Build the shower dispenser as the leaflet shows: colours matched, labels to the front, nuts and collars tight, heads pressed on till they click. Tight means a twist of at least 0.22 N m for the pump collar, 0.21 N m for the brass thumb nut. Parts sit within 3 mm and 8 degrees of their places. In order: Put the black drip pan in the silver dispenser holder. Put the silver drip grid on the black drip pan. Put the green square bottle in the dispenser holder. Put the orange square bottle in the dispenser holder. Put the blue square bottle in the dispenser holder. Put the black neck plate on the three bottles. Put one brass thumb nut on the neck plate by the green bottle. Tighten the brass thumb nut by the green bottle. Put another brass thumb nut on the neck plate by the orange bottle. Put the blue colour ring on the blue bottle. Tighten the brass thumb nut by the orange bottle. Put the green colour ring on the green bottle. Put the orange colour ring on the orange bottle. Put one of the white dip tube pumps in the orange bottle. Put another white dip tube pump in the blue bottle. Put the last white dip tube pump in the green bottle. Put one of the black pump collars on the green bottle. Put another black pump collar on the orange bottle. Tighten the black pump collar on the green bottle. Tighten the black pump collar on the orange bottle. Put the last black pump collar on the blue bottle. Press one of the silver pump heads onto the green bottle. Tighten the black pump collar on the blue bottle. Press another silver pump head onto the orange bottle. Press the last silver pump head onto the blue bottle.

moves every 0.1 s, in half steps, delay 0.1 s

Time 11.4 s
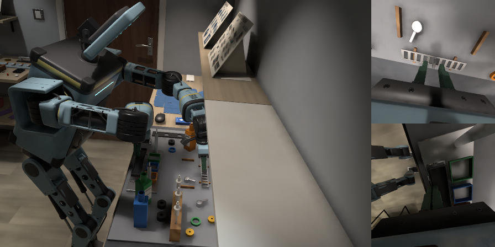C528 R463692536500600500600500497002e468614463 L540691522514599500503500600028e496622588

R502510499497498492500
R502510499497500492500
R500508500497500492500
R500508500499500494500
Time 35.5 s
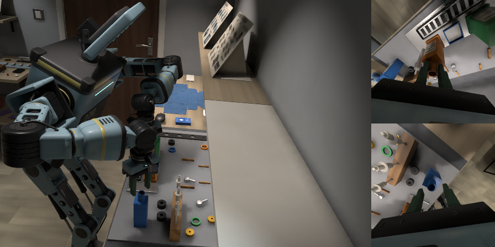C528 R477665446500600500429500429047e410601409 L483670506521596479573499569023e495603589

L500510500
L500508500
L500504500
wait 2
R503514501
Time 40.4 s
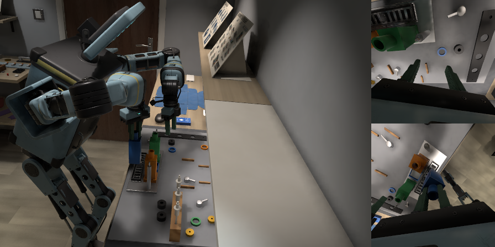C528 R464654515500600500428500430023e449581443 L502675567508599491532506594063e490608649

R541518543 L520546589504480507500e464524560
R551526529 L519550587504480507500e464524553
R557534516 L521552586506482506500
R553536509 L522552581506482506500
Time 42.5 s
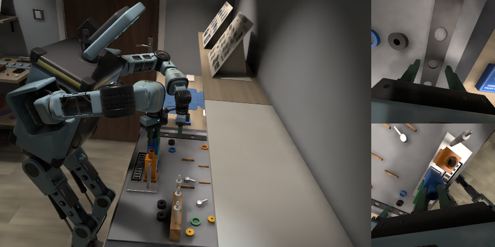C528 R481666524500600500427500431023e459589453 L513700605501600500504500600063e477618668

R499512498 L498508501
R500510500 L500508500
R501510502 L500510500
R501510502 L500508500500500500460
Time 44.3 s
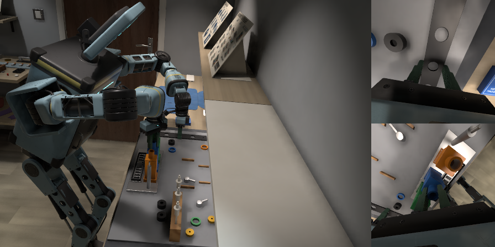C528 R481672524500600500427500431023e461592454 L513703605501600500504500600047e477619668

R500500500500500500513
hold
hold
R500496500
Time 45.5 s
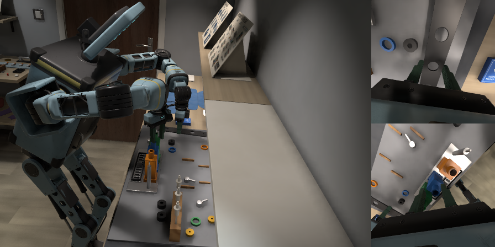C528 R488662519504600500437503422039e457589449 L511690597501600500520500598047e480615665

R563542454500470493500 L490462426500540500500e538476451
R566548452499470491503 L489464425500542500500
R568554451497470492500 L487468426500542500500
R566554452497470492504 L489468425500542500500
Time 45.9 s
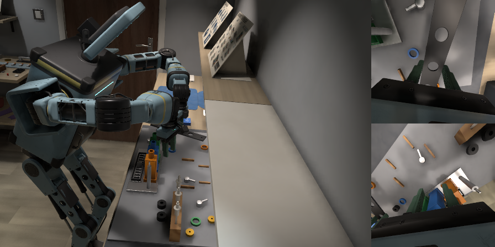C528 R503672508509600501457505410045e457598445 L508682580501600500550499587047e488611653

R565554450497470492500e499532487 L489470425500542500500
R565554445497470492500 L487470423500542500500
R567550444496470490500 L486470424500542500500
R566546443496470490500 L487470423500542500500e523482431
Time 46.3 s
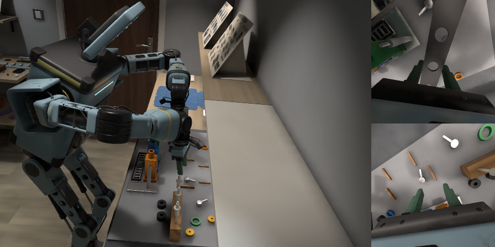C528 R517684496514599501479504402049e458606443 L505675563501600500575499566047e494608638

R566536435496472490500 L487470426500542500500e519478432
R563528428497474492505 L486470424500542500500
R559520421498478489500 L486470424500542500500
R550518414498482489500 L483472423500542500500
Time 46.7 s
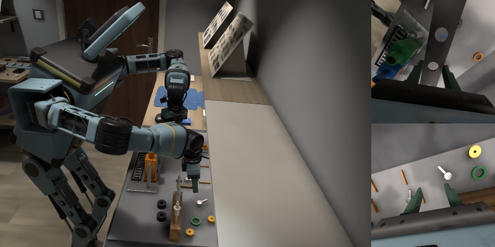C528 R531690480520598503499503400054e457613440 L502668546501600501592499538047e498604622

R545516409497484492500 L483472423500542500500
R540512409497486492500 L480476426500540500500e501486426
R534512418497488492500 L479482433500534500500
R525510430499490494503 L480486442499528498500
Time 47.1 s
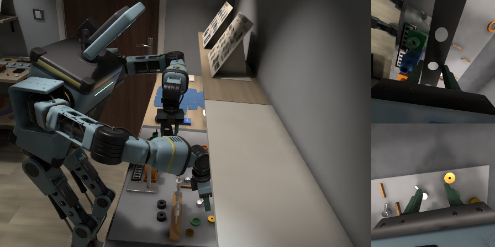C528 R540693461525597504510501400054e455618438 L497663530501600501600499509047e498602606

R518508446499494494500 L483492457500522500500
R514504465500496496494 L486494471500514500500
R507502484499498498500 L492498486500506500500
hold
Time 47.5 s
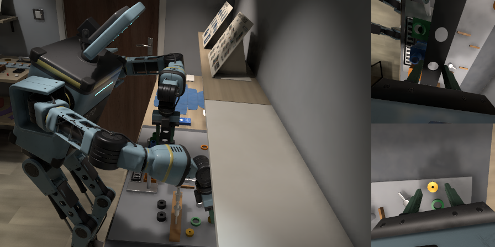C528 R543694452527596504513500401051e454621437 L494662523501600501600499497047e497602599

hold
hold
hold
L483500499500502500500
L463500497
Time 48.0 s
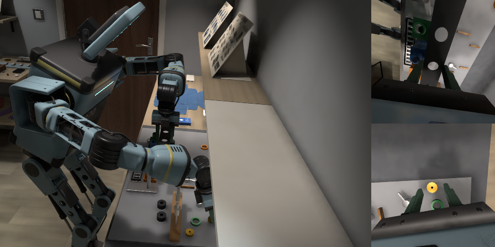C528 R543694452527596504513500401051e454621437 L494662523501600501600499497047e497602599

L450498496500504500500
L447498498e497490492
L463504502498500501500e498492497
L484506505498496501500
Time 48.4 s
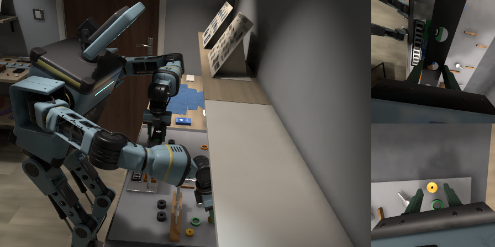C528 R543695452527596504513500401051e454621437 L483662523502600501600498495047e497601598

L497504507
hold
hold
hold
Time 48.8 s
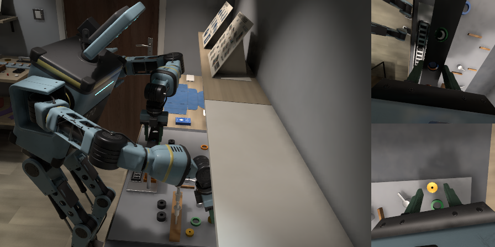C528 R543694452527596504513500401051e454621437 L482663524501600501600499497047e497601599

R500502500500498500500
R501506502500496500500
R500510504500496500500 L500502500
R500510504500496500500 L500506500502500499500
R501510502500494500500 L500510500
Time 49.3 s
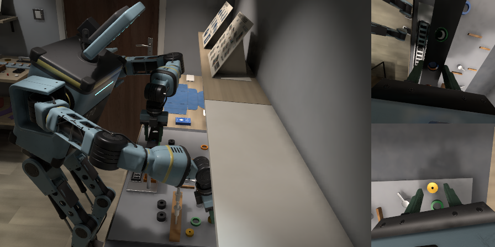C528 R543696453527596504516500401051e454622437 L482663524501600501600499497047e497601598

R501510502500494500500 L500510500
R501510502 L500510500
R501510502 L500510500
R500510500 L500510500
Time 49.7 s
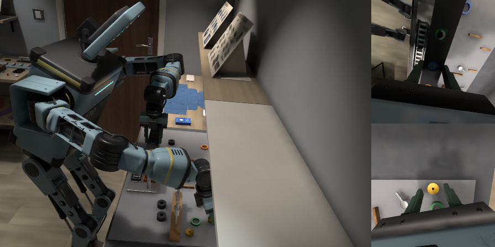C528 R543698453527596505519500402051e455623438 L482666524502600501600498497047e497602598

R500510500 L500510500
R500510500 L500510500
R500510500 L500510500
R500510500 L500510500
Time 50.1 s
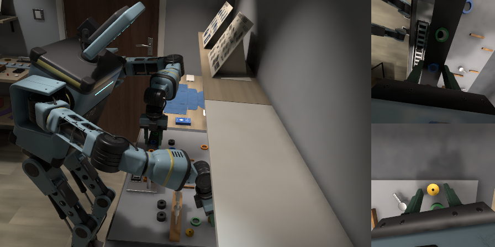C528 R543701453527596505519500402051e455625439 L483668524502600501600498497047e497604598

R500510500 L500510500
R500508500500500500460 L500510500
R500504500500500500460 L500510500
R499502503500500500460 L500510500
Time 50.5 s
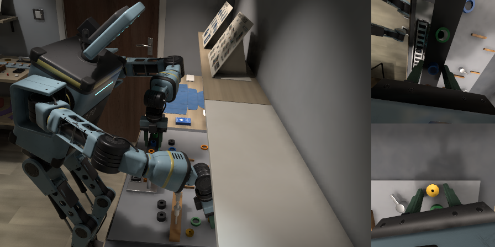C528 R543702453527596505519500402036e455626439 L483671524502600501600498497047e498605598

R499502503500500500471 L500510500
L500508500
hold
hold
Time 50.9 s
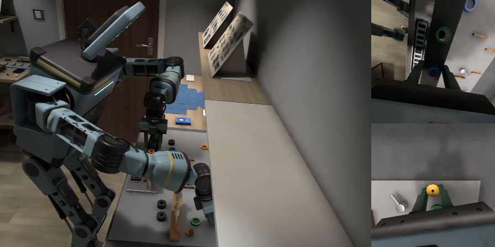C528 R543702453527596505519500402028e455625439 L483672524502600501600498497047e498606598

hold
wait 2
L500502500502500499514
L500502500502500499513
hold
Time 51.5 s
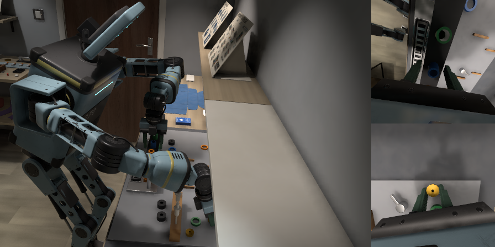C528 R543702453527596505519500402028e455625439 L482673524502600501600498497060e498606598

hold
R498490501 L500488500
R498472504 L500468500498500501500
R496458512498496501500 L502452503
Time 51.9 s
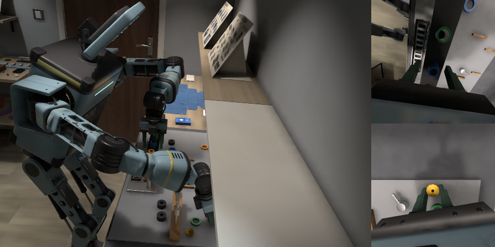C528 R543700454527596505519500402028e455624438 L482669524502600501600498497060e498605598

R489456528498490504500 L504448510500502500500
R482462547499484506500e502468499 L508458524500504500500e497472525
R476470567499478506500e504470502 L515470543500508500500
R468480581498472504500e505476504 L522484562501512502500
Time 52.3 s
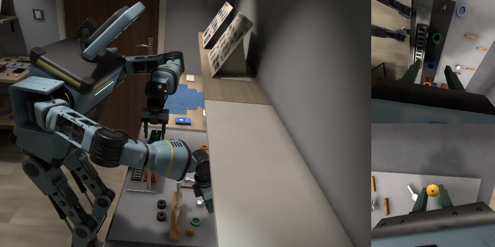C528 R539691464523597507531499405028e455617438 L484660529502600500600498493060e497599604

R462488587496470505500 L528496579501514502500
R461490588496468505500 L531504591500516500500
R457492590499468506500 L534510597500516500500
R456492589499466506500 L535512598500516500500e482510600
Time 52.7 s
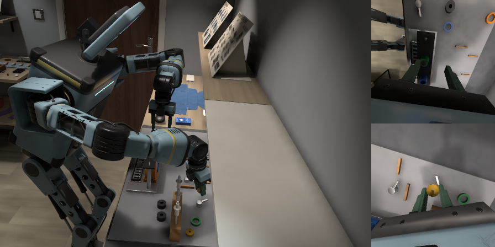C528 R530689483518598509552498415028e456614440 L491660548501600500598499482060e497602625

R454494585498464504500 L533514599500518500500e475510603
R453490583499464503500 L534516597500518500500e470518596
R454484581500462504500 L534516597501516502500e465516588
R455478580499460506500 L534518597503516501500
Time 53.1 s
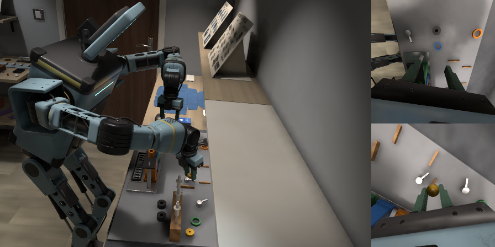C528 R520687502512598512574499433028e459612444 L499664570500600500595500469060e491605646

R456470577499460503500 L534516597502518499500
R455470575501460502500 L531518591500516500500
R457464574501460502500 L529514581500514500500
R458460573502458503500 L523512563500512500500
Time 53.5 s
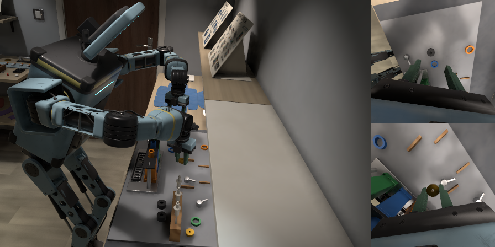C528 R511680519507599515591500459028e462608450 L506667589500600500590500457060e481609663

R460460572502458503500 L517508546500508500500
R460460572503458501500 L511504529502504499500
R461458574503458501500
R463458573506458501500e514480545
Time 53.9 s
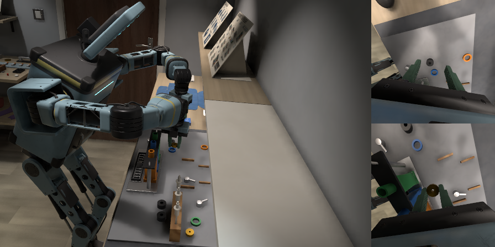C528 R502671535500598517600501490028e465605458 L509668596500600500589500454060e478610667

R462460571506456501500e512484542 L500500500
R457464567507456500500e510492539 Le502492499
R453468560507458500500
R449478551507460500500
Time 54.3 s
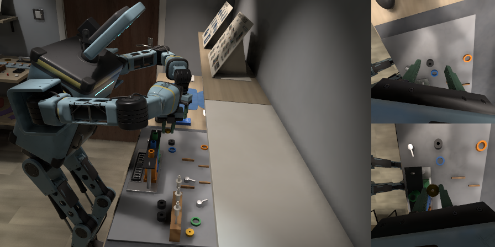C528 R493663550494598521597501524028e468602466 L509668597500600500589500454060e478609667

R447494540507462500500
R453504527507470500500
R466510517506478501500
R478508509504486502500
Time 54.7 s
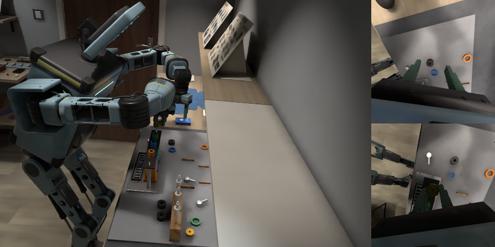C528 R483663557488597523589500546028e469605469 L509668596500600500589500454060e478609667

hold
R498500501
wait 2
R502502499
R503508498499500498500
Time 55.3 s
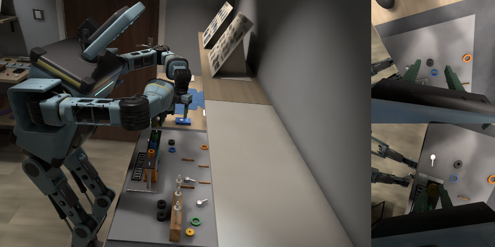C528 R482664557487596524588500548028e469606469 L509668596500600500589500454060e478609667

R503510498
R502510499
R500510500
R500510500
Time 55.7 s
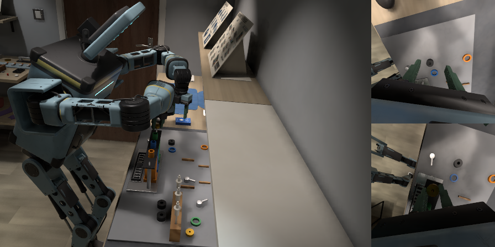C528 R482666557488596523588499548028e469607469 L509668596500600500589500454060e478609667

R500510500
R500510500
R500510500
R500510500
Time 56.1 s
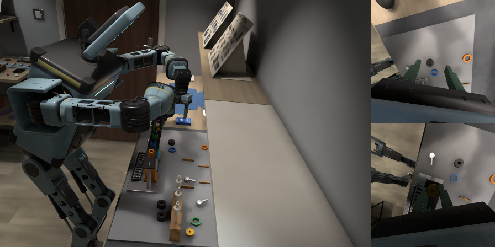C528 R482668557488596523588499548028e469608469 L509668596500600500589500454060e478609667

R500510500
R500510500
R500508500
hold
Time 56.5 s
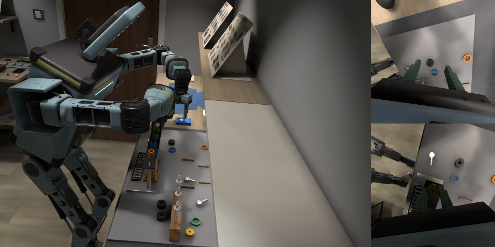C528 R482669557488596524588499548028e469609469 L509668596500600500589500454060e478609667

hold
R500500500
hold
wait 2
R500500500500500500515
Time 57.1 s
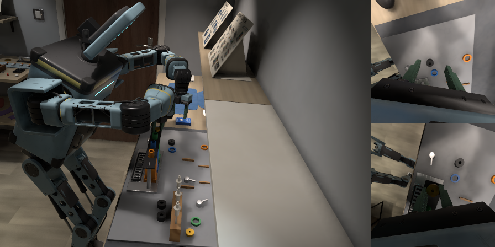C528 R482669557488596523588499548028e469609469 L509668596500600500589500454060e478609667

R500500500500500500512
hold
hold
R500500500500498500500
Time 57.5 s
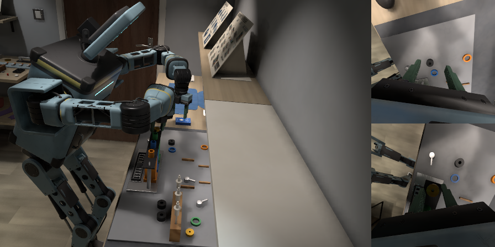C528 R482669557488596523588500548040e469609469 L509668596500600500589500454060e478609667

R500500500496472498500
R500500500491438494500
R500498500489422490500
R500498500490418487500
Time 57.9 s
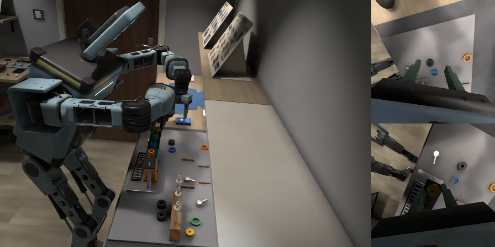C528 R482669557485598515569500573040e471609475 L509668596500600500589500454060e478609667

R500500500492418486500
R500500500494418487500
R502498499496418486500e500488519
R500498500500420486500
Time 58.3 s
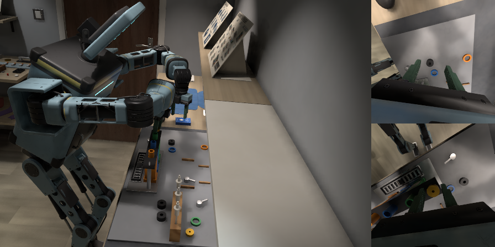C528 R482669557490599501513500599040e471608481 L509668596500600500589500454060e478609667

R500500500503418486500
R500500500503420486460
R500500500501446490500
hold
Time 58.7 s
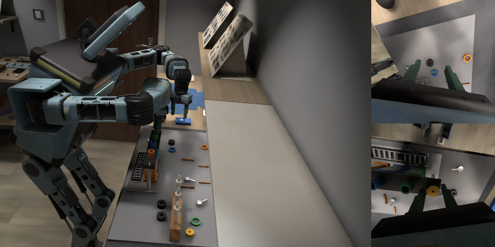C528 R482669557500600499455501589029e471607481 L509668596500600500589500454060e478609667

R500500500500498500500
R500500500500504500500
R500500500500538500500
R500500500500580500500e499490503
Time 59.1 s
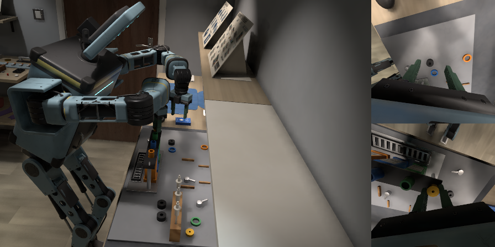C528 R482669557501600499456501590028e471607481 L509668596500600500589500454060e478609667

R500500500502604499500
R500500500502608499500
R500500500502608499500e498486501
R500500500502610499500
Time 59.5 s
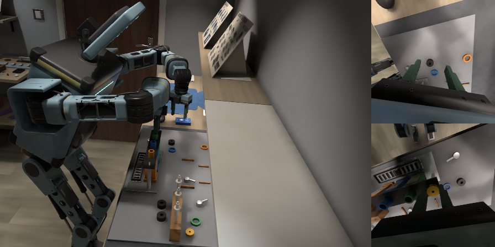C528 R482669557501600499531501595028e471604481 L509668596500600500589500454060e478609667

R500500500502610499500
R500500500502608499500
R500500500502608499500
R500500500502608499500e497484499
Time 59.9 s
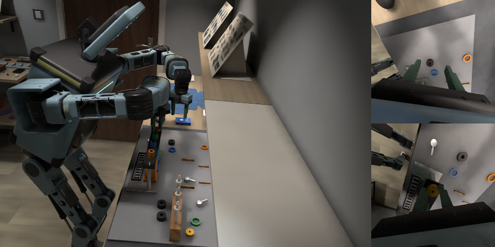C528 R482669557500600499591500541028e471603482 L509668596500600500589500454060e478609667

R500500500501608497500
R500500500501608497500
R500500500501610497500
R500500500501610497500e496478505
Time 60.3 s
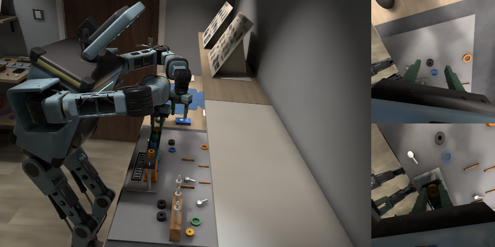C528 R482669557500600499592499461028e470599482 L509668596500600500589500454060e478609667

R500500500500608500500
R500500500500608500500
R500500500499608498500
R500500500500610500500
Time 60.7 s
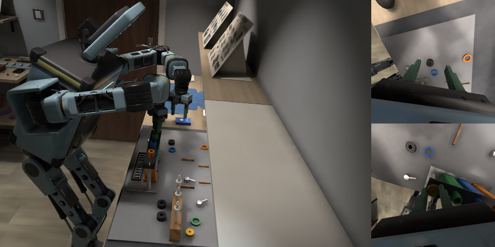C528 R482669557501600499533499406028e469595483 L509668596500600500589500454060e478609667

R500500500502610499500e494476506
R500500500500608500500
R500500500500608500500
R500498500502610499500
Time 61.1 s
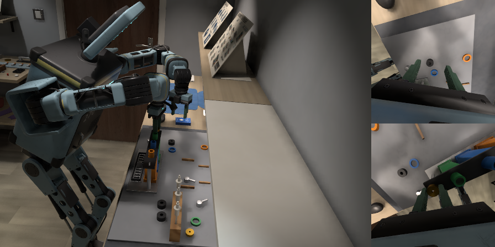C528 R482669557501600499453500412028e468591485 L509668596500600500589500454060e478609667

R500498500502608499500
R500498500502606499500
R500498500500572500500e490474511
R500498500500528500500
